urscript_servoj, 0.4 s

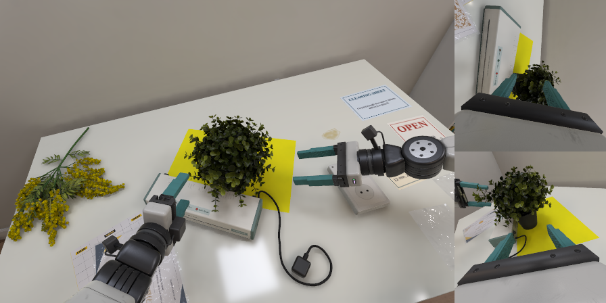R joints 45 79 61 109 -11 -2 -77, 678 63 120, 45 80 -39, 85 -52 -8, 83. L joints 58 42 21 110 93 39 -71, 665 378 176, 82 -37 -43, 36 -25 90, 68. Camera 343 293 678, 63 -7 -77, -24 -96 -10
servoj([0.7925, 1.3754, 1.0607, 1.9102, -0.1897, -0.0377, -1.3439]) # right
rq_move(63) # right
servoj([1.0047, 0.7274, 0.3674, 1.9167, 1.6192, 0.6860, -1.2392]) # left
rq_move(97) # left

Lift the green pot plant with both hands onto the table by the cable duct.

servoj([0.8158, 1.6354, 1.1612, 1.7602, -0.3456, 0.1146, -1.4936]) # right
rq_move(70) # right
servoj([1.0384, 0.8572, 0.4056, 1.9065, 1.8545, 0.7641, -1.4187]) # left
rq_move(102) # left
